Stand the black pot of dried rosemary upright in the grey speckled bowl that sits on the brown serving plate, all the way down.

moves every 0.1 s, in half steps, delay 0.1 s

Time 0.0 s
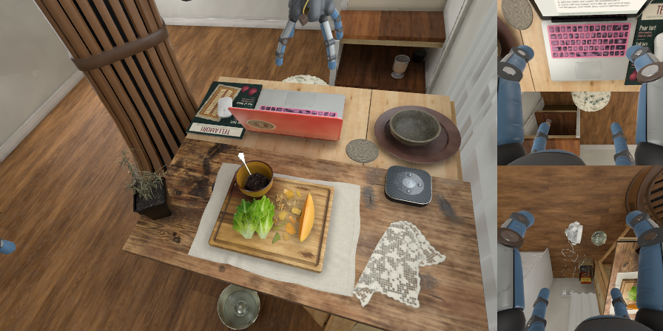C552 R352612292500600500590500544195t500390679i609500679m500609679r391500679e290547376 L536631460500600500410500456195t500610679i610500679m500390679r390500679e445588503

R500498502 L500500502
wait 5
L485488487498500500500
L468476469496498500500
R500498504 L450468454490496501500
L436464445486494503500
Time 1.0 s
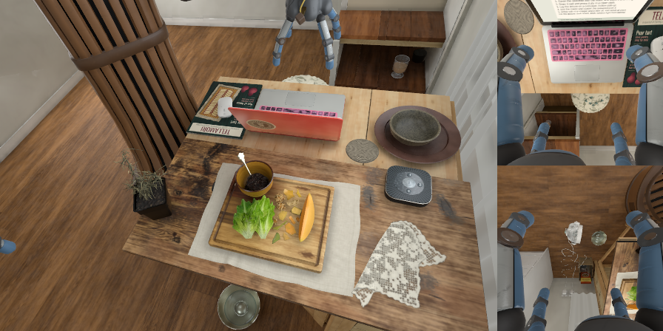C552 R352612292500600500590500544195t500390679i609500679m500609679r391500679e290547376 L533629457500600499411500455195t500610679i610500679m500390679r390500679e444588504

L427462440482492502500e476502522
L423464437478490502500e473500530
L413466433476490504500
L415468437476490504500
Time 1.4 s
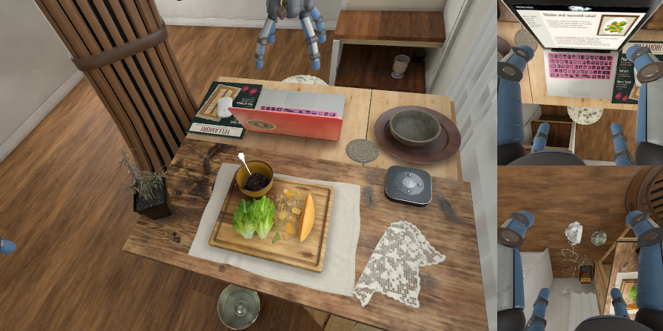C552 R352612292500600500590500544195t500390679i609500679m500609679r391500679e290547376 L518621443500599486413493450195t500610679i610500679m500390679r390500679e438588509

L419474441476490504500
L416476443476492502500
L412478443478492502500
L412480445478492504500
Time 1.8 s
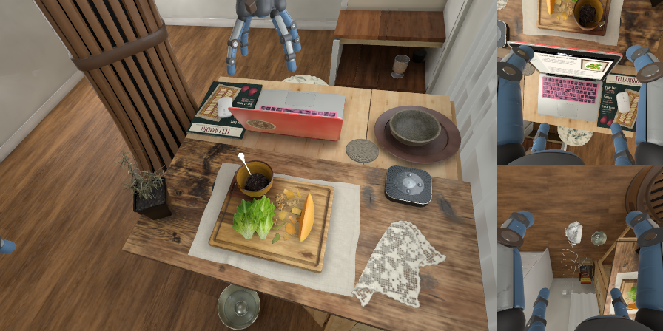C552 R352612292500600500590500544195t500390679i609500679m500609679r391500679e290547376 L499615429500595470417483446195t500610679i610500679m500390679r390500679e429587517

L410482446476492504500
L408482448476490504500
L408484450476490502500
L408488452476492502500
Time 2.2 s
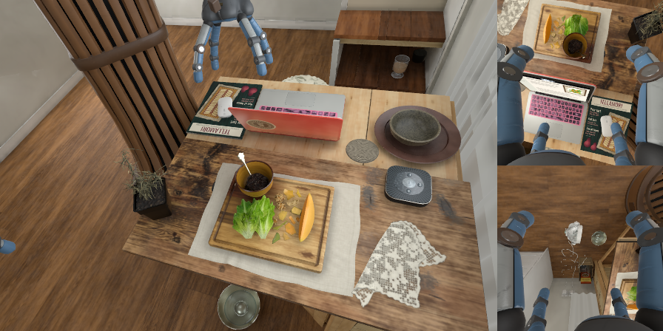C552 R352612292500600500590500544195t500390679i609500679m500609679r391500679e290547376 L479610416501590455422473444195t500610679i610500679m500390679r390500679e421585526

L405490454476492502500
L405490456476492502500
L405492458476490502500e478482548
L405494460476490502500e488482547
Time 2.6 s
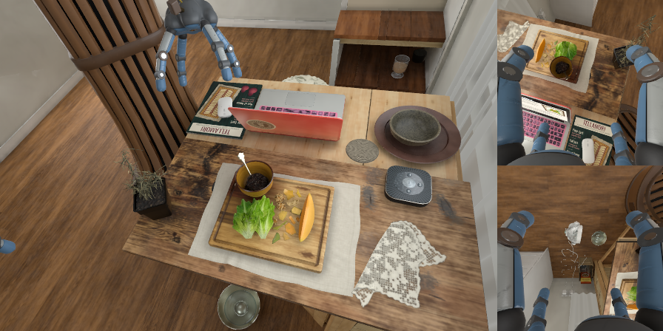C552 R352612292500600500590500544195t500390679i609500679m500609679r391500679e291547376 L459608405503581442426462444195t500610679i610500679m500390679r390500679e413582536

L401498464476492502500e490484543
L399500465476492500500e495484540
L398502467476492500500e503488532
L396504471478492502500e518494526
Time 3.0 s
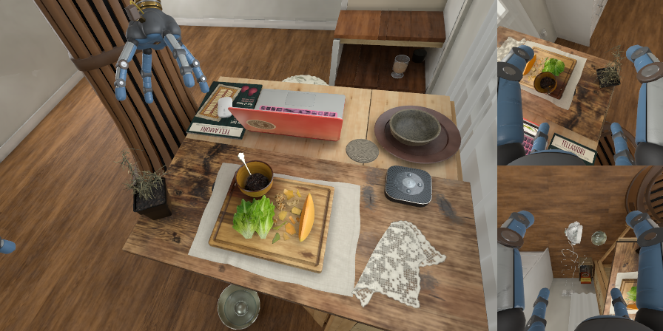C552 R352612292500600500590500544195t500390679i609500679m500609679r391500679e291547376 L437607395507571430431452445195t500610679i610500679m500390679r390500679e411578545

L398506477478492502500e523498516
L403506480480494500500e528504504
L421508487488496501500e529510492
L442506493494498501500e517510485
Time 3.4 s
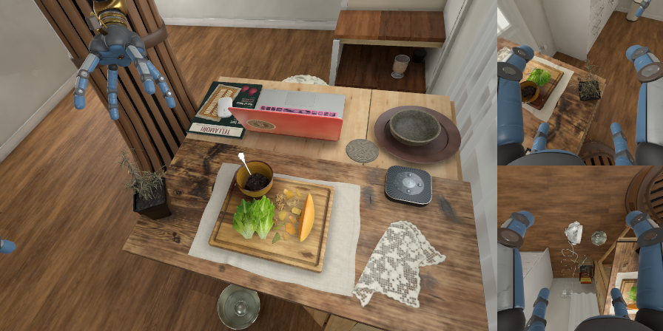C552 R352612292500600500590500544195t500390679i609500679m500609679r391500679e291547376 L415608389511560421435444449195t500610679i610500679m500390679r390500679e415578549

L470504498
L490500501498502500500
hold
hold
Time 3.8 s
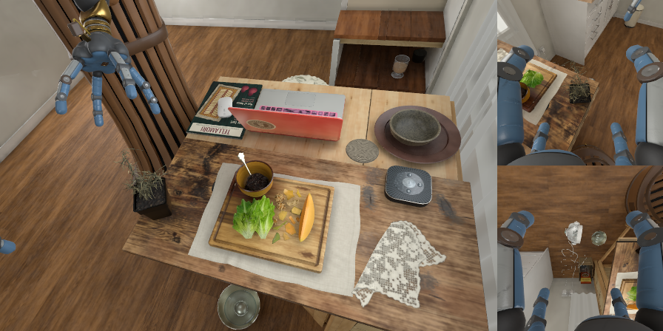C552 R352612292500600500590500544195t500390679i609500679m500609679r391500679e291547376 L407608388512557419436442450195t500610679i610500679m500390679r390500679e417579548

hold
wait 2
L504498504
hold
hold
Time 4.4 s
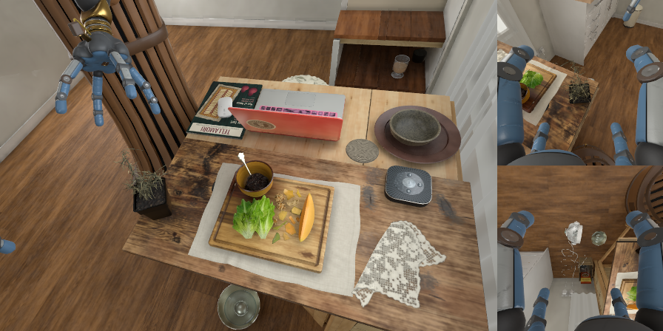C552 R352612292500600500590500544195t500390679i609500679m500609679r391500679e291547376 L407608388511557419436442450195t500610679i610500679m500390679r390500679e417579548

hold
R502500502 L502502502
R500510502e502510498 L500512502e500514494
R500524504e502528498 L500526504e500530494
R502540504e502540498 L502540504e500542496
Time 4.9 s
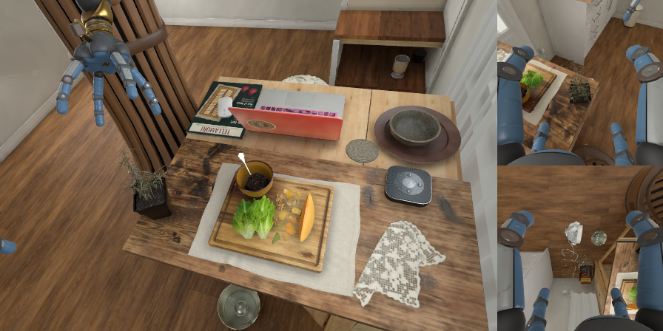C552 R352613292500600500590500544195t500390679i609500679m500609679r391500679e291548376 L407610388511557419436442450195t500610679i610500679m500390679r390500679e417579548

R502548502e502544498 L502550502e500544496
R500550502e504544500 L502552502e500544496
R500542504e502542500 L502544504e500542496
R502536504e500540498 L500536504e500542496
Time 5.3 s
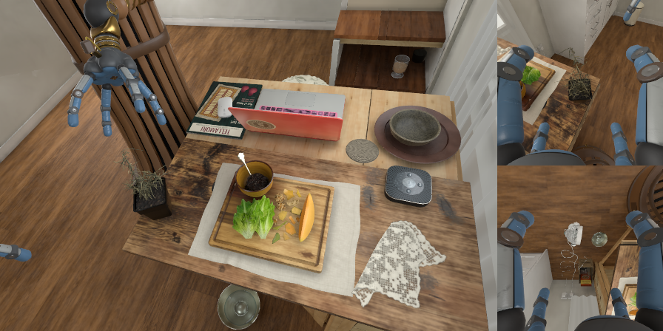C552 R352624292500600500590500544195t500390679i609500679m500609679r391500679e291558376 L408620388511557419436442450195t500610679i610500679m500390679r390500679e417588548

R502536502e502540498 L500538504e500544494
R500540502e502540498 L502542502e500544494
R500540502e502540498 L502540502e500542494
R502536502e502538498 L502538502e500542496
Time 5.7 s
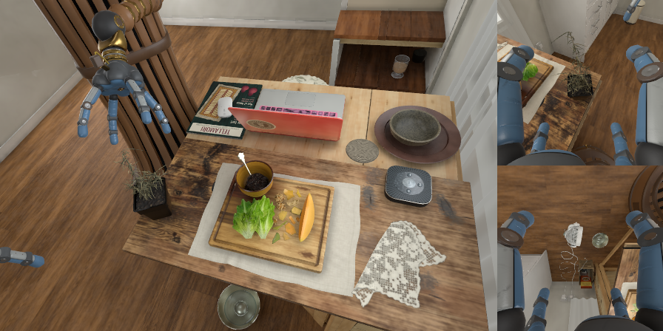C552 R352633292500600500590500544195t500390679i609500679m500609679r391500679e291567376 L407629388511557419436442450195t500610679i610500679m500390679r390500679e417597548

R502528504e500536496 L500530504e500542494
R502514504e498526496 L500516504e502534494
hold
R500498502 L502500502
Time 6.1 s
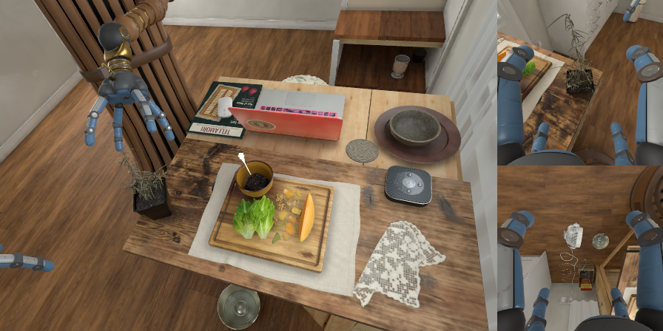C552 R352639292500600500590500544195t500390679i609500679m500609679r391500679e291575376 L407636388511557419436442450195t500610679i610500679m500390679r390500679e417606548

hold
hold
hold
L503510482500498500500t500498501i497500501m500503501r503500501
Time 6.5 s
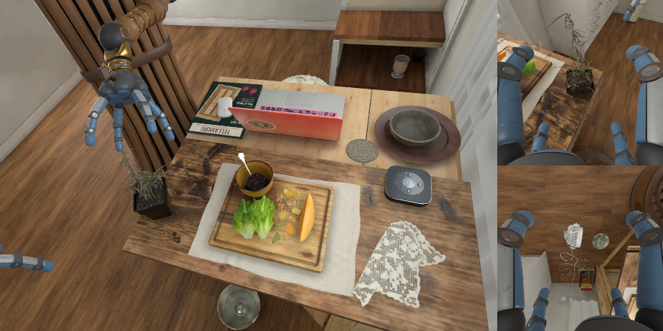C552 R352639292500600500590500544195t500390679i609500679m500609679r391500679e291575376 L407636388511557419436442450195t500610679i610500679m500390679r390500679e417606548

L507524462t500492503i488500504m500512504r512500504
L511536443500496500500t500495500i495500500m500505500r505500500
L512542433500494500500t500495499i495500499m500505499r505500499
L512546431500494500500t500493498i494500498m500506498r506500498
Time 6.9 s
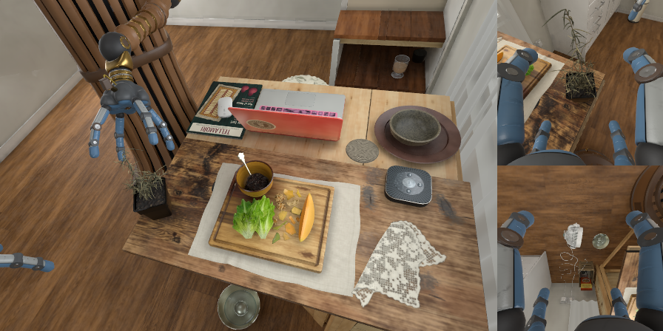C552 R352639292500600500590500544195t500390679i609500679m500609679r391500679e291575376 L409641380513557419437442449187t500604681i602500681m500398681r398500681e417609540

L512548431t500492499i491500499m500509499r509500499
L514548433t500491499i490500499m500510499r510500499
L511548437500500500500t500492500i490500500m500510500r510500500
L508540449t500493500i496500500m500504500r504500500
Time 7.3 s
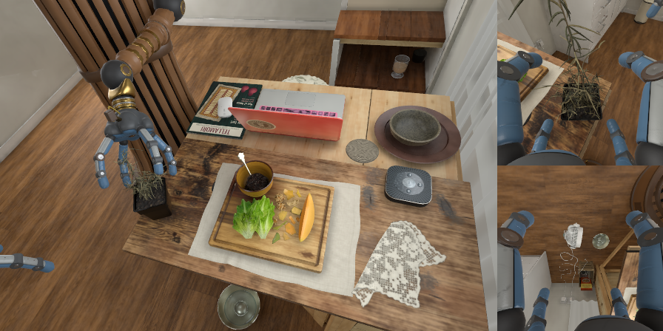C552 R352639292500600500590500544195t500390679i609500679m500609679r391500679e291575376 L411651364516557420438442447169t500595679i593500679m500406679r407500679e422613523

L505530462t500498501i496500501m500504501r504500501
L504516480t500494502i482500501m500518501r518500501
Lt500502500i499500500m500501500r501500500
Lt500499499i501500499m500499499r499500499
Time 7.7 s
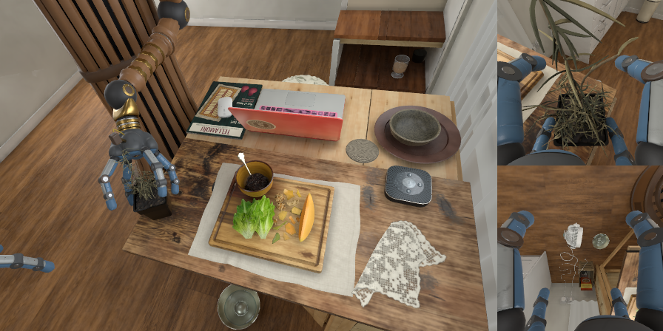C552 R352639292500600500590500544195t500390679i609500679m500609679r391500679e291575376 L413659355516557420438443446155t500589680i585500680m500415680r415500680e426615513

Lt500489499i489500499m500511499r510500499
Lt500498499i499500499m500501499r501500499
L500500502t500495500i494500500m500506500r506500500
Lt500495500i495500500m500505500r505500500
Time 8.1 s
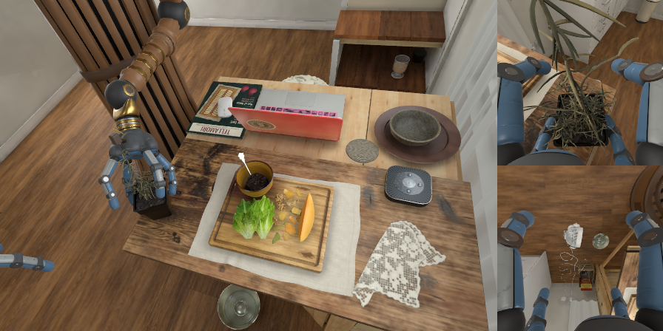C552 R352639292500600500590500544195t500390679i609500679m500609679r391500679e291575376 L413658355516557420438442447138t500582679i576500679m500424679r423500679e426615513

Lt500488500i488500500m500512500r512500500
Lt500489500i488500500m500512500r512500500
Lt500491500i495500500m500500499r499500500
Lt500490500i495500500m499498500
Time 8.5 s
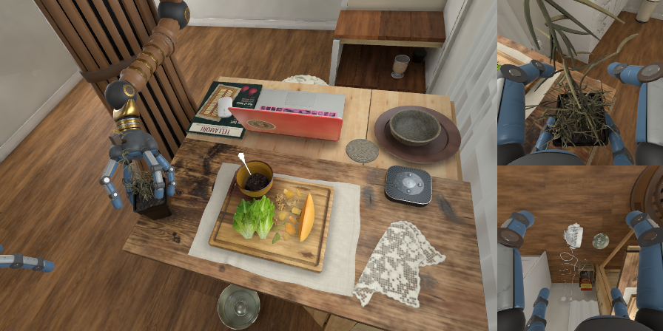C552 R352639292500600500590500544195t500390679i609500679m500609679r391500679e291575376 L413659355516557420438442447126t500573679i569500679m501428679r428501679e426615513

Lt500491499i484500497m499517498r517499498
Lt500481497i467500492m499536493r537499493
Lt500475493i458500485m500549486r549499486
Lt500503501i511500502m496503500r504496500
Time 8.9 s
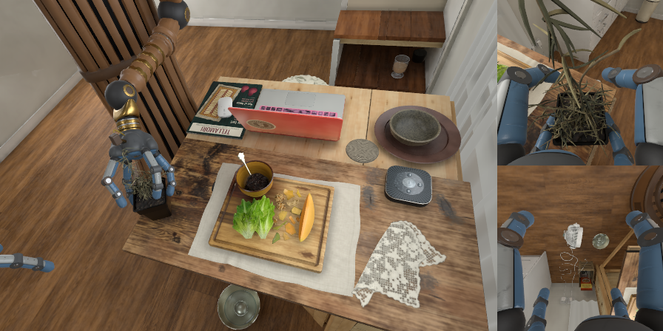C552 R352639292500600500590500544195t500390679i609500679m500609679r391500679e291575376 L413659355516557420438442447108t500561678i553500677m504433679r433504679e426615513

Lm492496502r497492502
Li535500509m489493502r494488502
Li515500502m492500500r500492500
Li504500500m491503499r503491499
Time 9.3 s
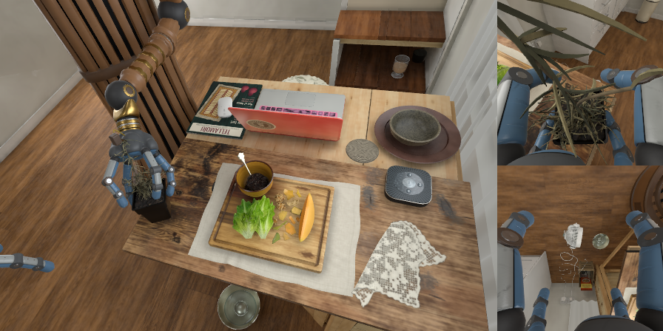C552 R352639292500600500590500544195t500390679i609500679m500609679r391500679e291575376 L413659355516557420438442447111t500562679i561500679m505432679r433505679e426615513

Li499500500m491506500r505491500
Li498500500m491508499r507491499
L500500504m492510499r510492499
Lm493512499r512493499
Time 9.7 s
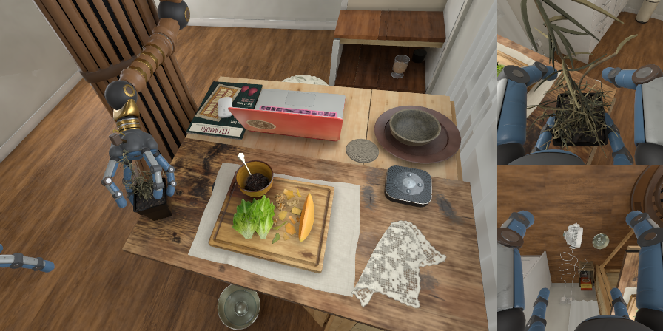C552 R352639292500600500590500544195t500390679i609500679m500609679r391500679e291575376 L413659355516557420438442447116t500563679i565500679m500428679r428500680e426615513

Lm493513499r514493498
L501502506m493515498r515493498
L501504506m493516498r516493498
L501506506m492517498r517493498
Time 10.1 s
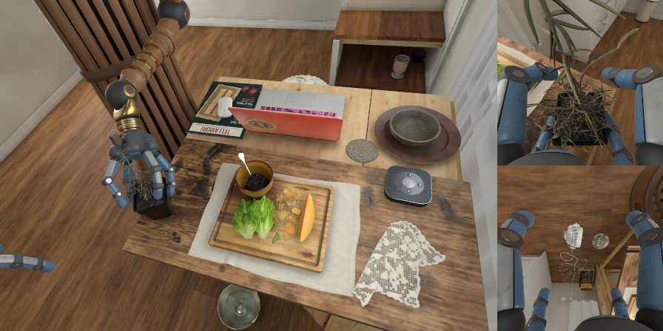C552 R352639292500600500590500544195t500390679i609500679m500609679r391500679e291575376 L412659355516557420438442447114t500563679i564500679m501430679r429501679e426615514

L500506506m491517498r518492498
Lm490517498r518491498
Lm489517497r518490497
L502502502m488518497r518489497
Lm487518497r519488497
L502498502m486518497r519487497
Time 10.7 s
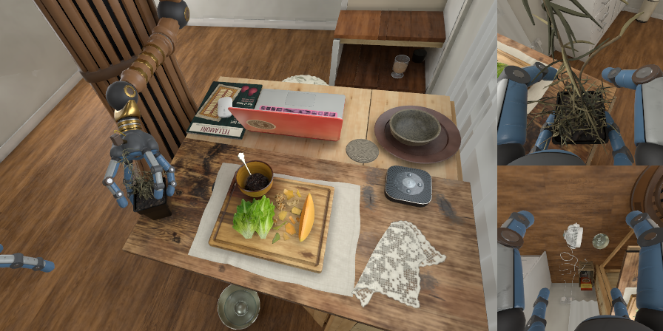C552 R352639292500600500590500544195t500390679i609500679m500609679r391500679e291575376 L412660356516557420438442447111t500563679i564500679m504433679r433504679e426615514

L502482502m485519497r520486496
L504460502r521486496
L510432501m484521496r522485496
L518416500
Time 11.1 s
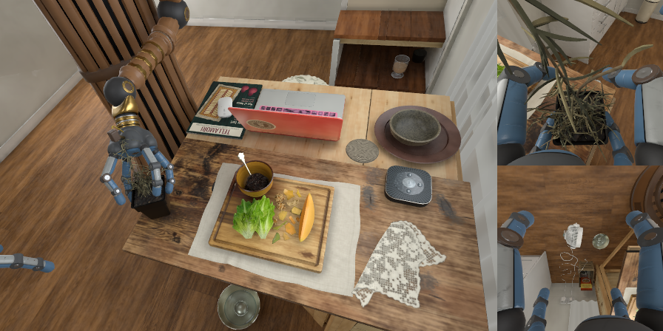C552 R352639292500600500590500544195t500390679i609500679m500609679r391500679e291575376 L413655356516558420438442447112t500563679i564500679m503432679r432503679e425615514

L537408495500496500500m484523495r523484495
L553408490500494500500r524484495
L569414486500492500500m483524495r524483495
L580424485500490500500m483525494r525482494
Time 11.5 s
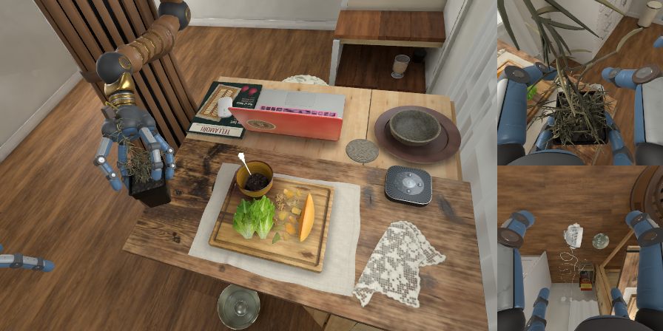C552 R352639292500600500590500544195t500390679i609500679m500609679r391500679e291575376 L422635354518558420440442445112t500564679i564500679m502432679r432503679e427615512

L586430485500490500500m482526494r526482494
L587432487500488500500r527481494
L591434492500486500500m482527493r527481493
L593438496500486500500m481528493r528481493
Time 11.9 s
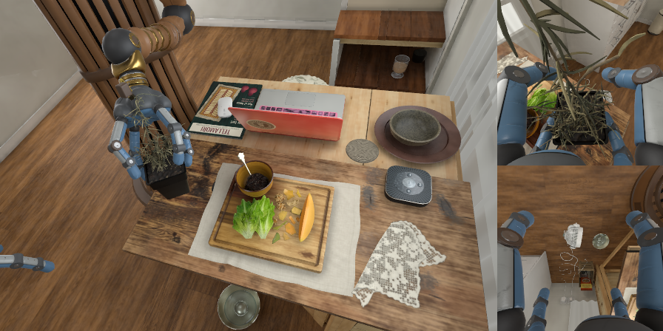C552 R352639292500600500590500544195t500390679i609500679m500609679r391500679e291575376 L441621350524558422445442440112t500564679i564500679m502432679r432503679e431615505

L594442504498486500500m481529492r529480493
L597450510500486500500r529480492
L599456518500486500500m480530492r530479492
L600462526500486500500m480530491r531479492
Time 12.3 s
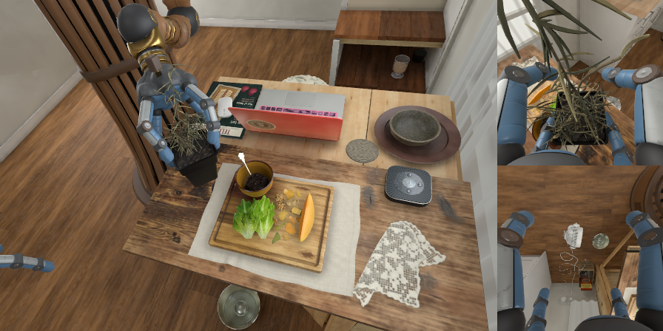C552 R352639292500600500590500544195t500390679i609500679m500609679r391500679e290575376 L462609351532558425451442435112t500564679i564500679m502432679r432503679e436615498

L599468534500486498500m479531491r531478491
L599474540500486498500m479532491r532478491
L598480546500486500500m478532491r533477491
L596486550500486500500m478533490r533477490
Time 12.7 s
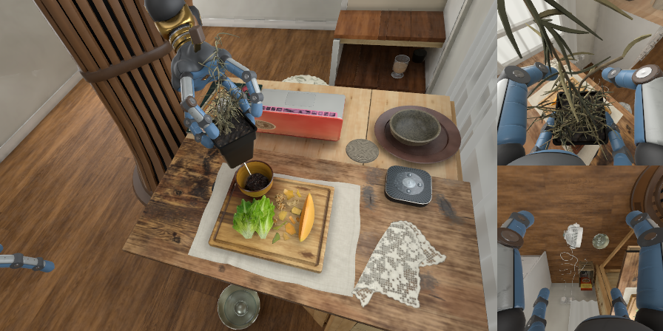C552 R352639292500600500590500544195t500390679i609500679m500609679r391500679e290575376 L484603358540557428458442430112t500564679i564500679m502432679r432503679e438615497

L596490554500486500500m478534490r534477490
L596492554500486500500m477534489r535476489
L596490554500486500500m477535489
L596490556500484500500r536475489
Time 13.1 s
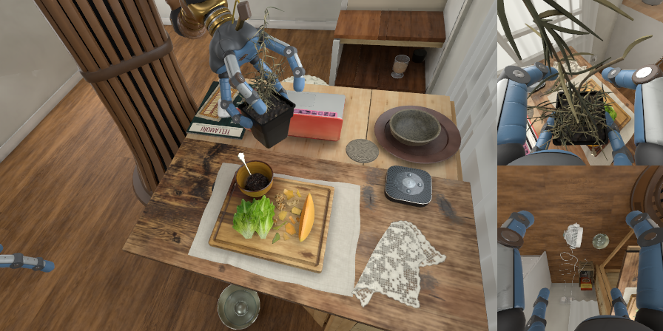C552 R352639292500600500590500544195t500390679i609500679m500609679r391500679e290575376 L505601369546557433465442427112t500564679i564500679m502432679r432503679e439615499

L596492556500484500500m476536488r537475488
L596492554502486498500m476537488
L596490554502486498500r538475488
L596490554500486500500m475538487r538474487
